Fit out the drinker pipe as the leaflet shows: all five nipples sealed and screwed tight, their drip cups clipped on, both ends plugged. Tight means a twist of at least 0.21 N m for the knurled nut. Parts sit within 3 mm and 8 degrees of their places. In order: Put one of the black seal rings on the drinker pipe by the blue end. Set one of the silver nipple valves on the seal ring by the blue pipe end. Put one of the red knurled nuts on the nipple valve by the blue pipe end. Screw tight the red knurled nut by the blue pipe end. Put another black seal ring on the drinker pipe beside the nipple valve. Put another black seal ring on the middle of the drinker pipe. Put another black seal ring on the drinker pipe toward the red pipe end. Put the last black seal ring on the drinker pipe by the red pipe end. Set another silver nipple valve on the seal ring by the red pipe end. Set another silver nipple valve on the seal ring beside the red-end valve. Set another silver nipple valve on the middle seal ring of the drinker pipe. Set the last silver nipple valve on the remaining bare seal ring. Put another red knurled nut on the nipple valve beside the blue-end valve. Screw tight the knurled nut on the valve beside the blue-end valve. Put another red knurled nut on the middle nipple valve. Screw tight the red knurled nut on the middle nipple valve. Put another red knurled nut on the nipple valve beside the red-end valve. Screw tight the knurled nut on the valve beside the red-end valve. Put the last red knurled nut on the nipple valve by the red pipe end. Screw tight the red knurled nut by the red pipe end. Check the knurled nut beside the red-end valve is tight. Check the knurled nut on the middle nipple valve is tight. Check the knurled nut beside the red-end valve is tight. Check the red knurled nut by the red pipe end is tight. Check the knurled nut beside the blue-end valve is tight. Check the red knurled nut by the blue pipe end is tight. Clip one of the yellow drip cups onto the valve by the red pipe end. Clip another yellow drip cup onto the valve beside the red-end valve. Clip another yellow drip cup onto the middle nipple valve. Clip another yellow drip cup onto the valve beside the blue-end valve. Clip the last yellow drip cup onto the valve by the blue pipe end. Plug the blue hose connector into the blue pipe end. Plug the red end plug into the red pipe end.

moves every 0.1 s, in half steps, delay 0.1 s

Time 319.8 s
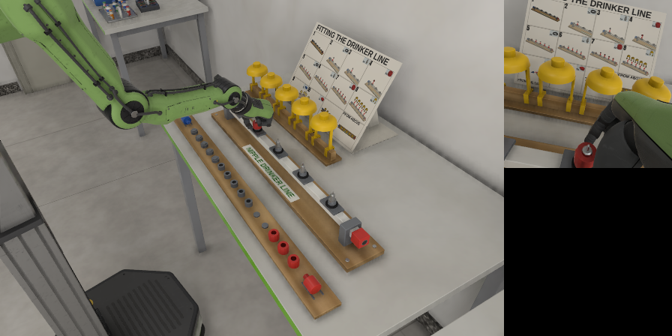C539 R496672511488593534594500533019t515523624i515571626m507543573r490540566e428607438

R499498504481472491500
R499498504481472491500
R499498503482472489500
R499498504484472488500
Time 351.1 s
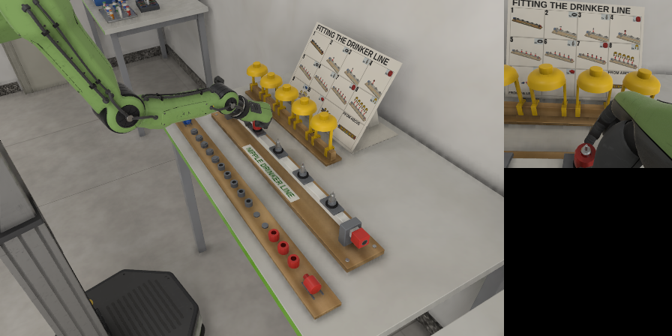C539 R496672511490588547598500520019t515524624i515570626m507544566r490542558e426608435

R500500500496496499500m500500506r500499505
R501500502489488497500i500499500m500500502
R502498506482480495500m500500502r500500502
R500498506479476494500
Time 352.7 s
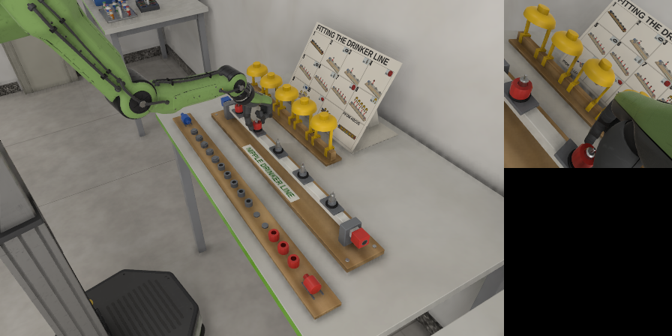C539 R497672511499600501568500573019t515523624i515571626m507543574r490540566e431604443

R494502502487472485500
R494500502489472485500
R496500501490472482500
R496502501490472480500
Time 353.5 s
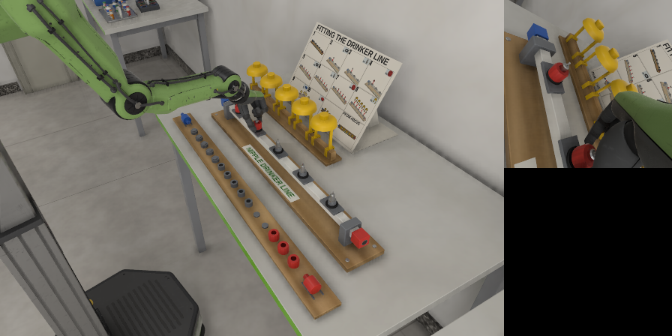C539 R496672511526596490534500594019t515523624i515571626m507543574r490540566e428605444

R496502499493478477500
R496502499495480478500
R496502499497486484500
hold
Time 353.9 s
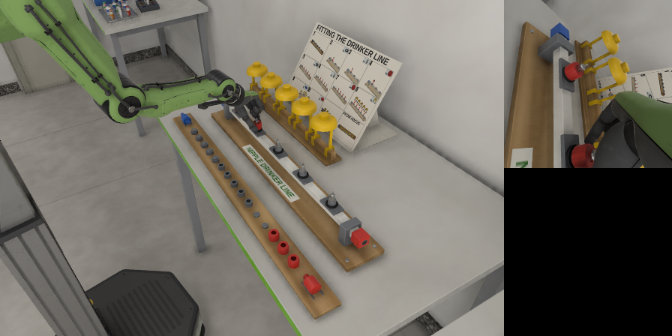C539 R496672511543590492518500598019t515523624i515571626m507543574r490540566e424606442

hold
hold
Rt500505500i500493500
hold
Rt500505500i500493500
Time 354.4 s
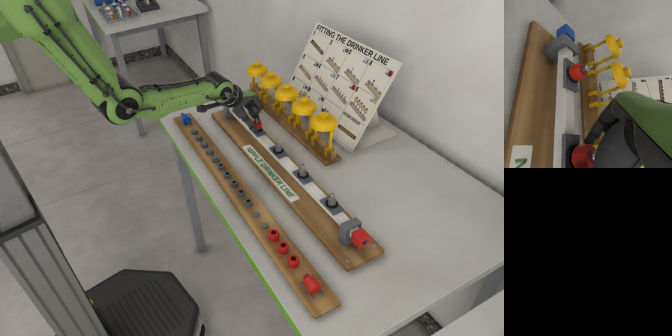C539 R496672511546589492516500599018t515524624i515569626m507543574r490540566e423606442

Rt500501500i500496499
Rt500506498i501491497m500500499r500500499
Rt501512497i502486496m500500497r500500497
Rt501515496i502483495
Rm500500497r500500497
R500498500501504504500i503484495m500500497r500500497
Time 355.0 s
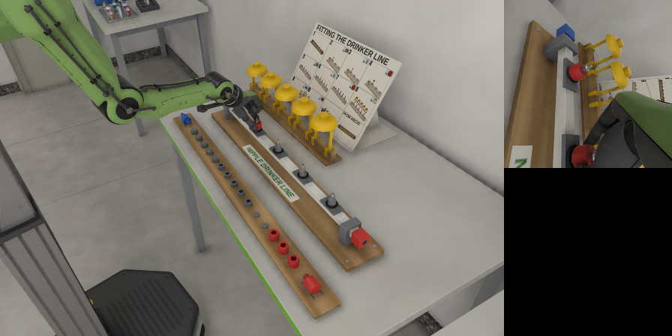C539 R496672512546589492516500599012t515527624i515565626m507544572r490540563e424606442

R502498499501510510500m500500497
R504498499503516518500m500500497r500500497
R504498499505520522500t500509498i501488497m500500497
R502498499506522521500t501511497i501487496m500500497r500501497
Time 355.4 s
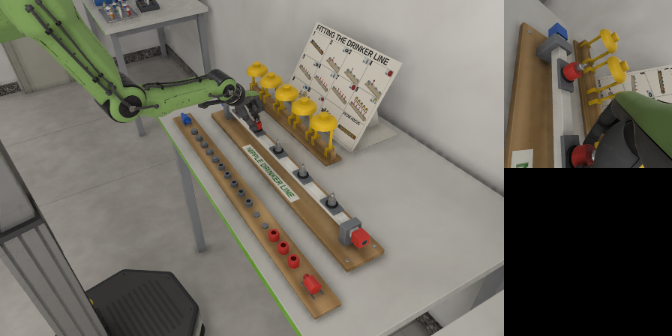C539 R496672512537592491523500597012t515527624i516565626m507544568r490541560e425606443

R502498499506524521500t502512497i502486496m500500497
R504498499506524521500t502514496i502484495m500500497r500501498
R504498499508526520500t503513496m500501498r500501498
R504498499508526519500m500501498
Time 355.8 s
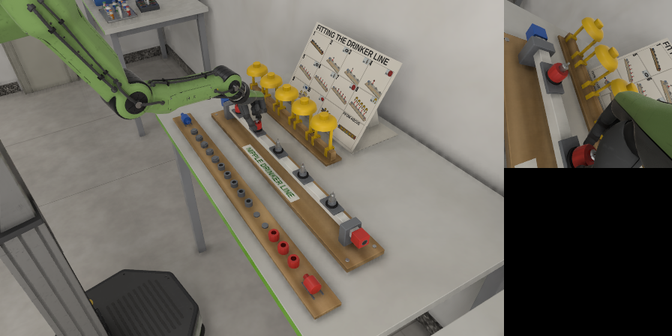C539 R496672512521597490539500592012t514528624i515565625m507544564r490542557e429605444

R504498499510526518500r499501499
R504498499509526516500
R503498497511528515500
R503498497511528515500
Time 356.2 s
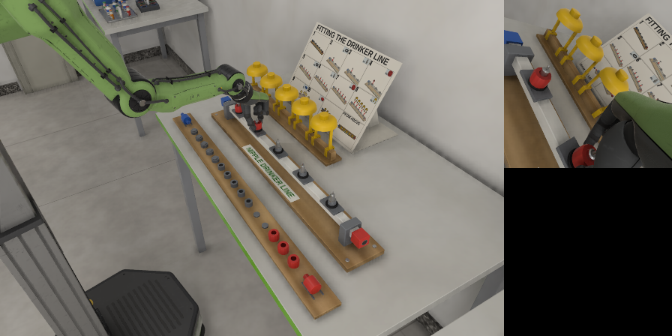C539 R496672512507600495556500583012t514528624i515564625m507545563r489543555e431604444

R503498497511528515500
R501498497512526513500
R501498497512526513500
R501498496514528512500
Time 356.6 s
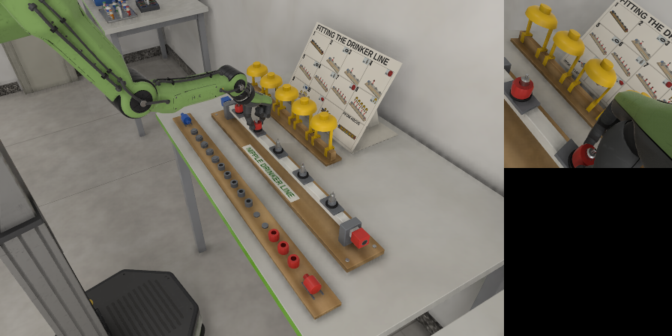C539 R497672512497600503571500571012t514528624i515564625m507545563r489543555e432604443

R501498496514528512500
R501498496516528510500
R501500496516526510500
R501500496516526510500
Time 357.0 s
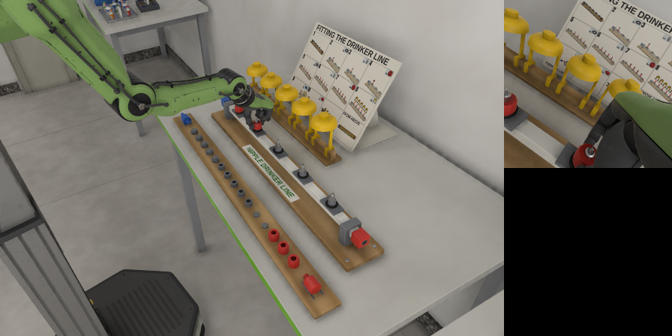C539 R497672512490598515583500555012t514528624i515564625m507545563r489543555e431605442

R501500496518526509500t504513497i502485496
R501500496518526509500
R499498496519526509500
R499500496519526509500
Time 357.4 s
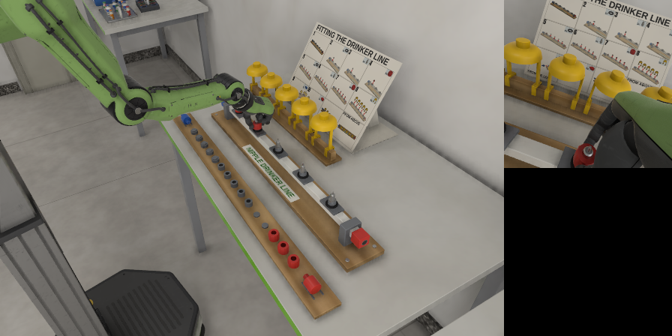C539 R497672511488595528592500539012t514528624i515564626m507545562r489543555e429606439

R499500496521524506500
R499500496520522504500
R499500496518518505500
R497500497512512505500
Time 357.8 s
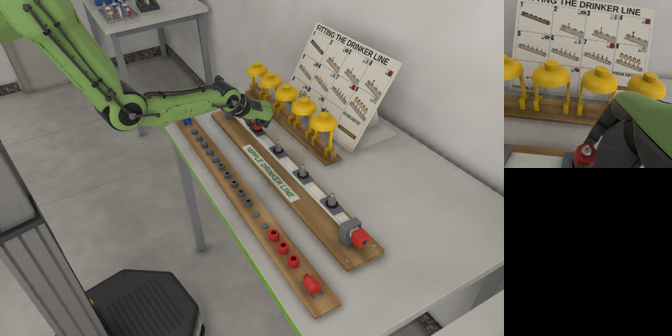C539 R497672511490589544597500523011t515528624i515564626m507545562r489543555e427607437

R497500499507506502500
hold
R498500501500500500500
hold
Rt502506499i501492498
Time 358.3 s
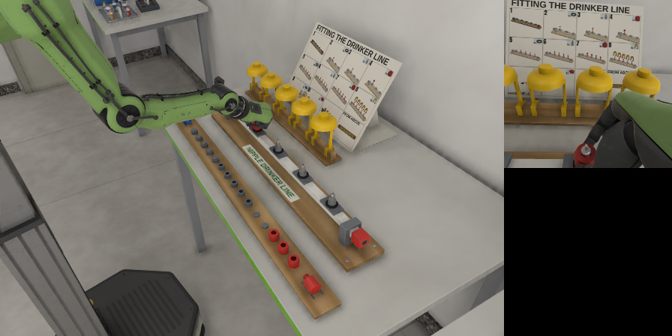C539 R497672511490587548598500519011t515528624i515565626m507545562r489543555e426608436

Rt499500500i500500501
Rt500499500i500502500
Rt500497500i500502500
R500500500t500496500i500503499
Rt500496500i500505499m500499503r500499503
Rt501498500m500499507r501498506
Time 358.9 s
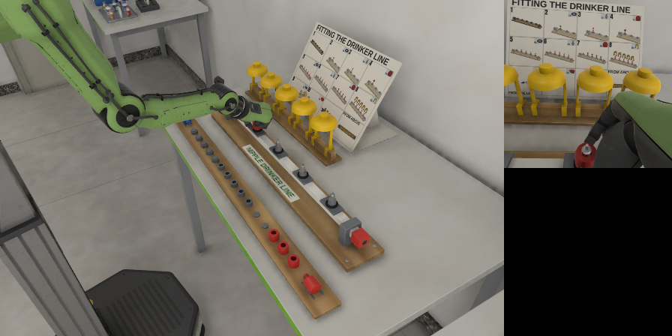C539 R496672511490588547598500519017t514524624i515568626m507545563r489543556e426608436

Ri500502500m499499508r501497507
R500500500496496499500m499500506r500499506
R501500502489488497500i500499500m500500502r500500504
R501498504482480495500m500500502r500500503
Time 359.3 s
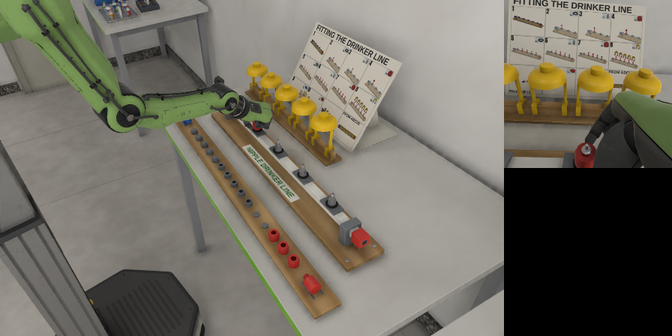C539 R496672511490588545598500521020t515523624i515572626m506543571r490540564e426608436

R502496506477476494500m500500502
R502496506477474493500m500500502
R499498504479472492500m500500502
R499498504481472491500
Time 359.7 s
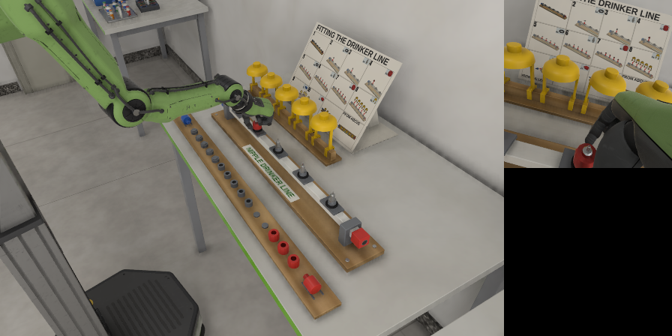C539 R497672511488595529593500538019t515523624i515572625m506543573r490540566e429606438

R497500503482472491500
R499498504482472489500
R499500504482472489500
R499500504484472488500
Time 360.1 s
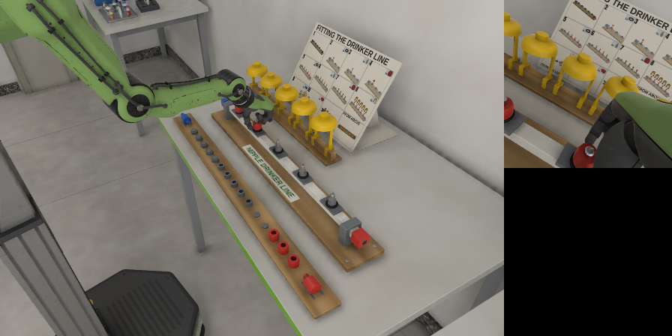C539 R497672511490598514583500555019t515523624i515572625m506543574r490540566e430605441

R497500503484472488500
R496498501486470488500
R497498503485470486500
R497500503487472485500
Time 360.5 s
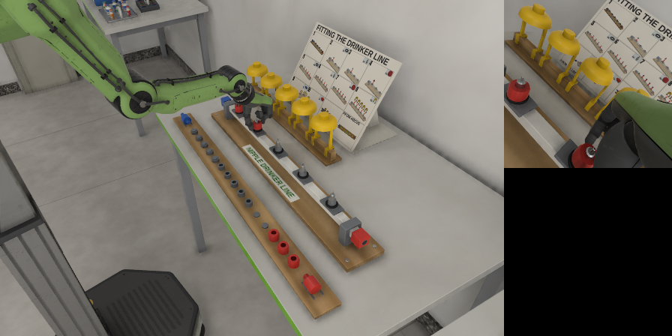C539 R496672511497600502570500571019t515523624i515572625m506543574r490540566e431604443

R497500503489472485500
R496502501489472485500
R494500502488472483500
R494500502488472483500
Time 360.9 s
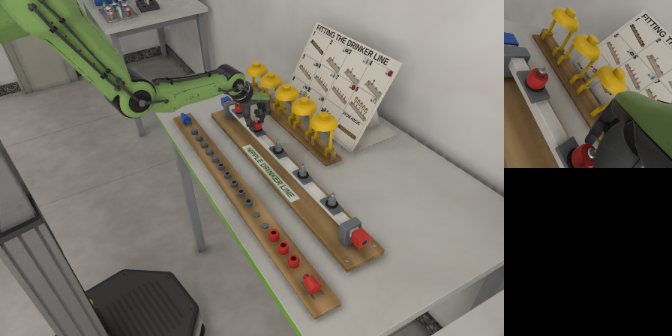C539 R497672511509599494554500584019t515523624i515572625m506543574r490540566e431604444

R496500501490472482500
R498502501492472480500
R496502499492474480500
R496500499493474477500
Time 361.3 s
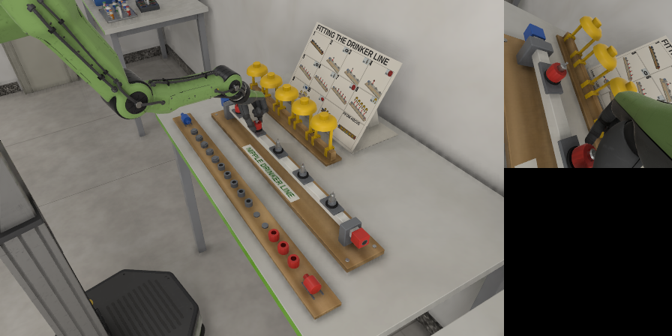C539 R496672511524597490536500593019t515523624i515572625m506543574r490540566e429604444

R494500500493474477500
R494502502493478477500
R496502501495480478500
R498502501497486484500
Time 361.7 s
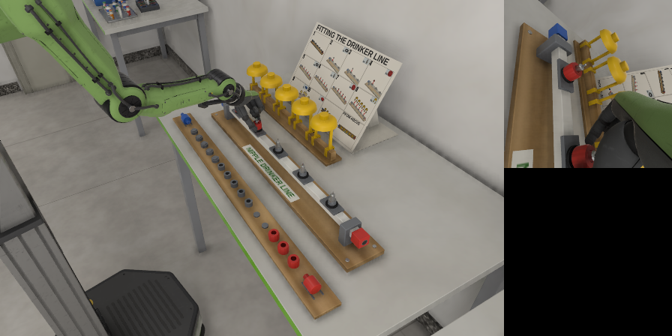C539 R496672511541591491520500598019t515523624i515572625m506543574r490540566e425606443

hold
R500500500
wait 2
Rt500504500i500495500
hold
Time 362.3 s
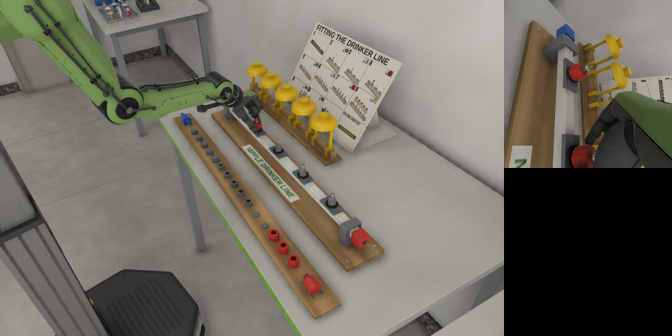C539 R496672512546589492516500599019t515523624i515572625m506543574r490540566e424606442

Ri500495500
Rt500498500i500494500
hold
Rt500503500i500496499
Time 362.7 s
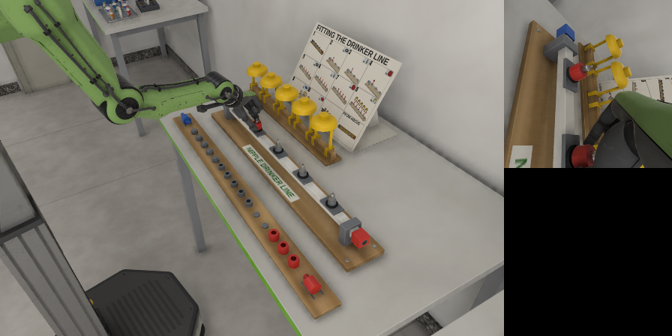C539 R496672511546589492516500599015t515525624i515567626m506543574r490540566e424606442

Rt500509498i501492497m500501498r500501498
Rt500507499i501494498m500500497r500500497
R501500497501504504500t501507499i501493498m500500497r500500497
R502498499501510510500m500500497r500500497
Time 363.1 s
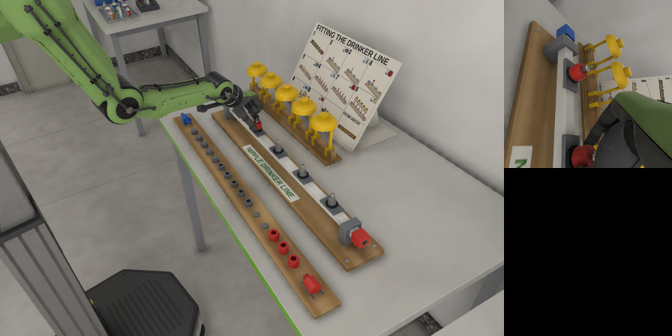C539 R496672512545589492516500599013t515526624i515565625m506543572r490540564e424606442

R504498501503516518500m500500497r500500497
R504498501505520522500t501507499i501491498m500500497r500500497
R504498501506522521500m500500497r500501497
R504498501506524521500t501508498m500500497
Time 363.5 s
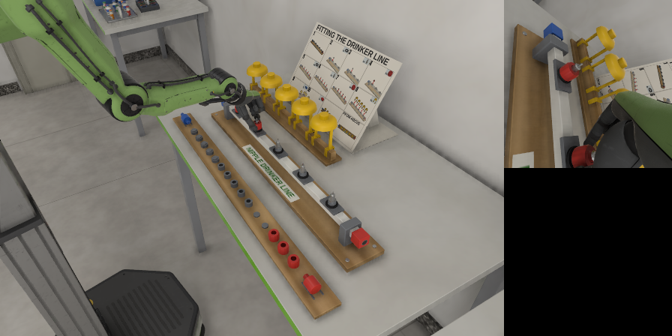C539 R496672512533594490527500596013t515526624i515565625m507544568r490540560e426605443

R504498499506524521500m500500497r500501498
R504498499508526520500t501509498i501491498m500500497r500501498
R504500499510526518500m500501498
R504500499510526518500i501490497r500501499
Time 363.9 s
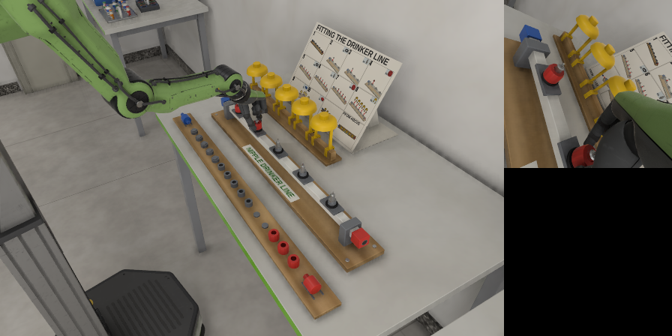C539 R496672512517598491544500590013t515526624i515565625m507544564r490542557e429604444

R503500497510526518500t501509498m500501499r500501499
R503500497509528516500i502490497
R503498497511528515500t502510498i502489497
R503498497511528515500
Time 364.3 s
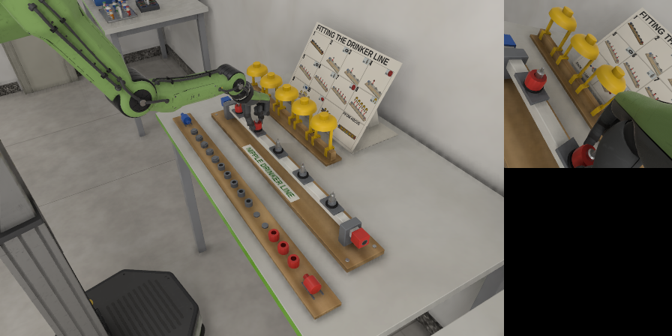C539 R497672512504600496560500580013t515526624i515565625m507545563r490543556e431604444

R503498497512528513500
R501500497512526513500t501511497
R501500497514526512500
R501500497514528512500
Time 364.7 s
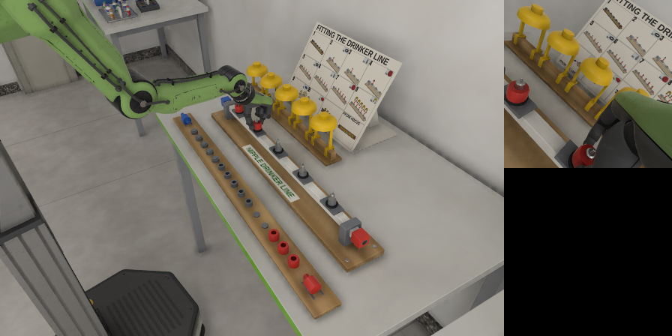C539 R497672512495600505574501567013t515527624i516565625m507545563r490543556e432604443

R503500495516528510500t502511498
R503500495516526510500t502506499i500493498
R501500496516526510500m500500501r500500501
R501500496518526509500t502506499
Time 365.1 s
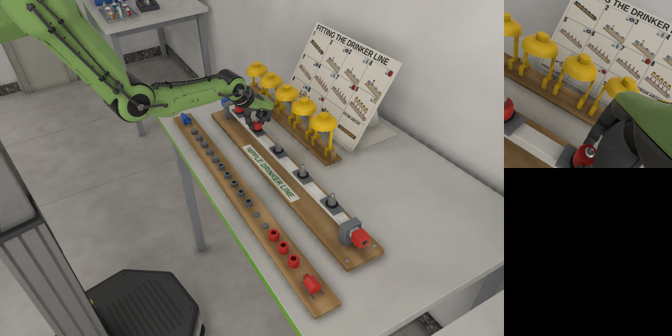C539 R497672512489598517586500552013t515527624i515565625m507545563r490543556e431605441

R500502494518526509500i501493499m500500502r500499501
R500502494519526509500r500499501
R500500494519526509500t500508498i501491498
R500502494521524506500t501509498i502490497m500500499r500501499
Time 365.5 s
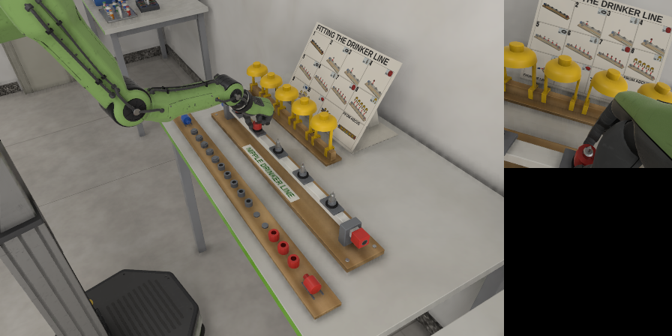C539 R497672512488594533594500535013t516527624i515565626m507545565r490542557e429606439

R500502494518522505500t501510497i502488496
R498502494518518505500t501512497i502487496
R499502496511512503500t501513497i502486496m500500499
R499500498507506502500
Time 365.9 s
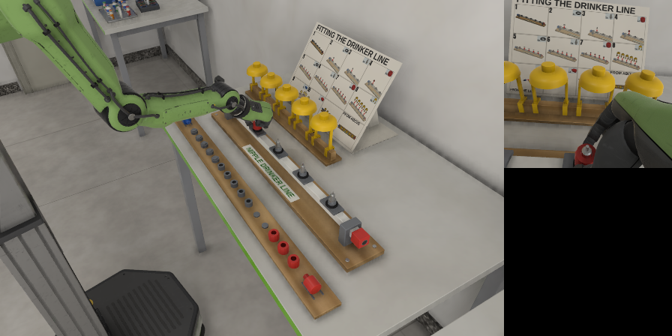C539 R497672511490588546598500521012t516528624i516564625m507545564r490543556e426608436

Ri501486496
R499500498500500500500
hold
R499500498t500507498i501493498
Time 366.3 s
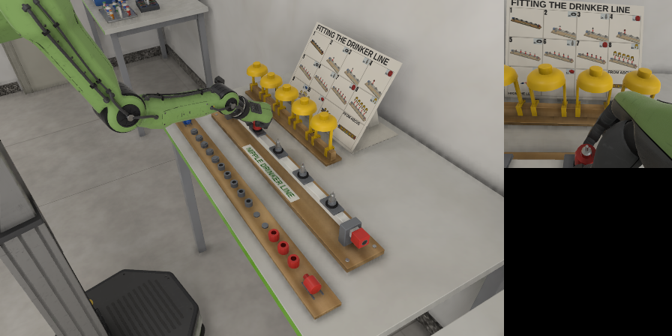C539 R497672511491587548598500519012t516528624i515564625m507545563r490543556e426608436

Rt500501500i501500500
Rt500499500i501502500
Rt500497500i500503500
Rt500496500i500503500
Ri500503500
Rm500499502r500499502
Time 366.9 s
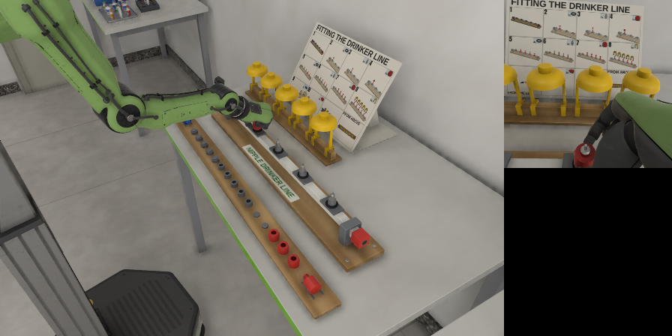C539 R497672511490588547598500519018t516524624i516568626m507545563r490543556e426608435

Rt499500500m500499506r500499505
R501498502496496499500t499500500i499501500m500498507r500499505
R501498504489488497500m500500506r500499505
R502498506482480495500m499500505r500499504
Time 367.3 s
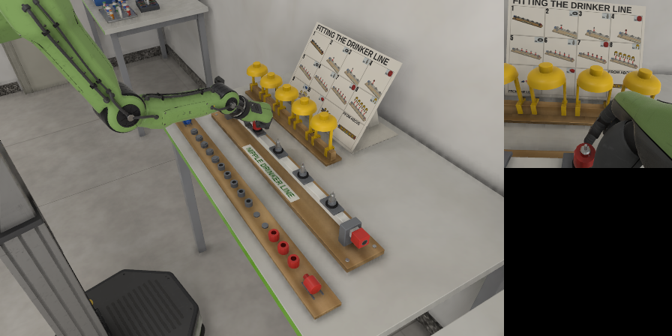C539 R497672511490589545598500521019t516523624i516570626m507543569r490542561e426608436

R500498506479476494500r500498504
R499498504479474492500
R499498504479472492500m500501502
R499498504479472492500
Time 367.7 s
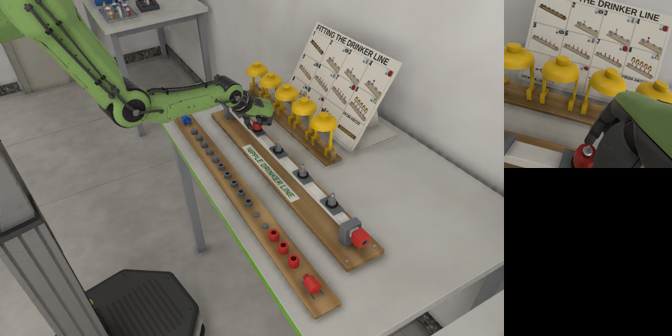C539 R497672511488595530593500538019t515523624i515571626m506543573r490540566e428606438

R497498505481472491500
R499500504482472489500
R499500504484472488500
R497500503484472488500
